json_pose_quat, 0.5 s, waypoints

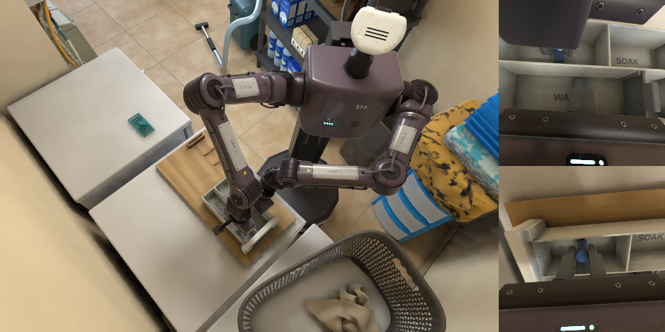R 460 -317 66, 0 0 -100, -67 -74 0, 18. L 399 -308 41, 35 -49 -80, -71 -69 11, 0. Base. Camera 755 -295 1149, -44 0 -90, -7 100 3
{"right": {"position": [0.460, -0.317, 0.066], "rotation": [0.003, -0.934, 0.357, 0.000], "gripper": 0.018}, "left": {"position": [0.399, -0.308, 0.041], "rotation": [0.170, 0.879, -0.353, 0.270], "gripper": 0.000}, "base": [0.000, 0.000, 0.000]}

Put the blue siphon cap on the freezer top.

{"right": {"position": [0.462, -0.318, 0.076], "rotation": [0.003, -0.934, 0.357, 0.001], "gripper": 0.000}, "left": {"position": [0.401, -0.308, 0.032], "rotation": [0.168, 0.881, -0.354, 0.264]}}
